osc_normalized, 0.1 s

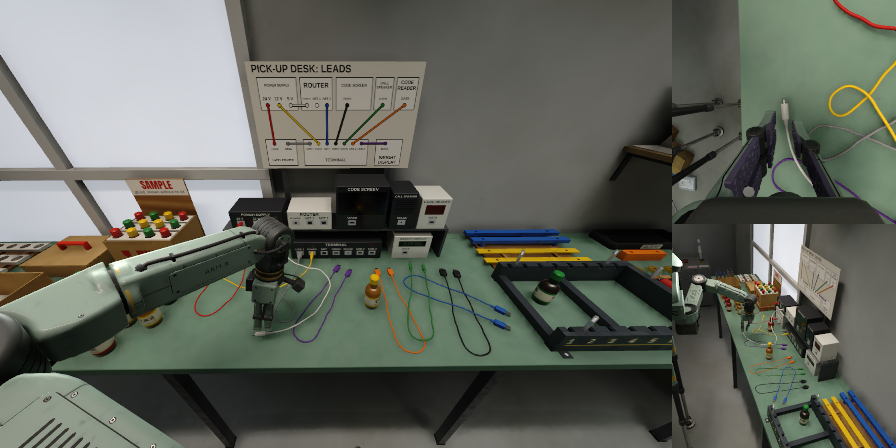R 595 184 63, -14 20 -97, 99 3 -13, 20. Base. Head 0 33. Camera 245 0 580, 84 0 -54, 0 -100 0

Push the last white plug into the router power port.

[0.000, 0.000, 0.000, 0.000, 0.000, 0.014, 0.66, 0.000, 0.000, 0.000, 0.000, 0.000]
